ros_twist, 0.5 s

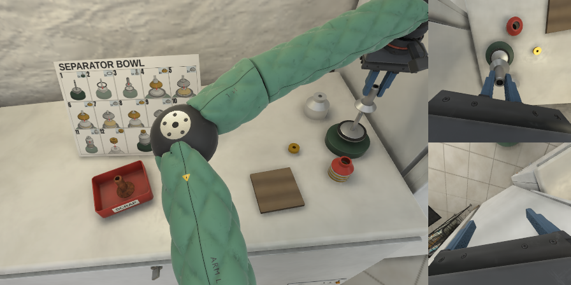R 692 -263 238, 0 0 -100, 0 100 0, 110. L 853 114 212, 0 0 -100, 0 100 0, 21. Camera 285 348 662, 59 21 -78, 24 -97 -8

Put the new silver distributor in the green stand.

right_twist: {linear: {x: -0.001, y: -0.001, z: 0.000}, angular: {x: 0.00, y: 0.00, z: 0.00}}
right_gripper: {position: 0.110}
left_twist: {linear: {x: 0.000, y: -0.002, z: -0.106}, angular: {x: 0.00, y: 0.00, z: 0.00}}
left_gripper: {position: 0.000}
